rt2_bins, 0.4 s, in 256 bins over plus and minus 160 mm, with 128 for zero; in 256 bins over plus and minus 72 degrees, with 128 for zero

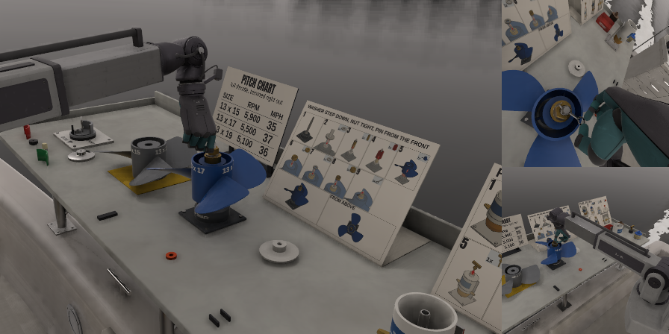R 706 -176 1019, 10 36 -93, -39 -84 -37, 0, tips 18 36 104, 20 58 104, 7 33 70, -8 29 64, -17 31 57. Base. Camera -207 -883 1470, 79 48 -39, 53 -85 4

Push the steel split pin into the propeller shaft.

0 133 124 128 104 138 127 255 128 128 128 128 128 128 128 128 128 128 128 128 128 128 128 128 128 128
